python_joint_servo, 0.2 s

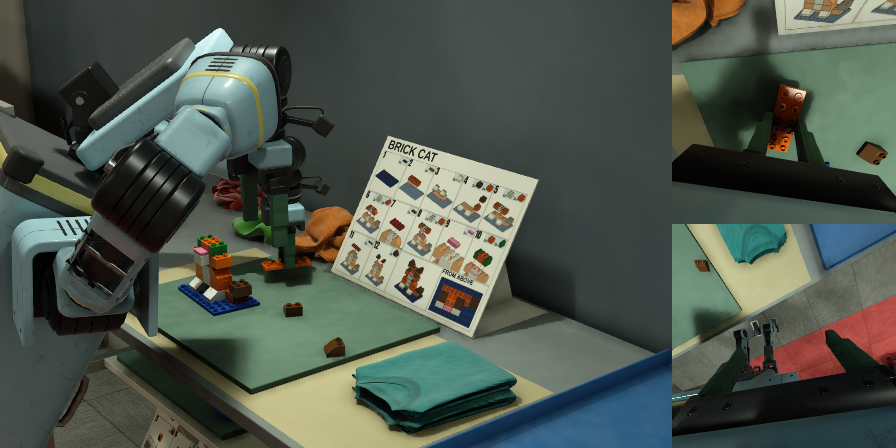R joints 28 125 47 119 -39 101 -129, 317 -294 1139, 0 0 -100, 0 -100 0, 110. L joints 130 50 -100 94 -86 86 39, 556 302 856, 0 0 -100, -7 -100 0, 31. Torso joints 327. Base. Camera -134 -1663 1613, 36 88 -31, 92 -38 -1
right.servo_j([0.482, 2.178, 0.816, 2.080, -0.686, 1.765, -2.250])
right.gripper.move(0.110)
left.servo_j([2.267, 0.877, -1.743, 1.639, -1.494, 1.494, 0.686])
left.gripper.move(0.031)
torso.move(0.327)
base.move(0.000, 0.000, 0.000)

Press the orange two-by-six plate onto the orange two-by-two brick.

right.servo_j([0.480, 2.177, 0.814, 2.084, -0.688, 1.762, -2.250])
left.servo_j([2.333, 0.895, -1.705, 1.673, -1.448, 1.577, 0.443])
left.gripper.move(0.000)
torso.move(0.329)
